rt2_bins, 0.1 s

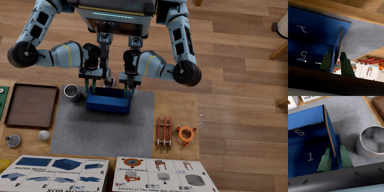R 381 -101 63, 72 0 -70, 0 -100 0, 22. L 385 100 63, 71 0 -70, 0 100 0, 22. Base. Camera 811 122 1212, -35 5 -94, -8 99 8

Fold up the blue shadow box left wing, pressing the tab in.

0 124 128 135 128 139 128 203 124 129 135 128 138 128 203 128 128 128
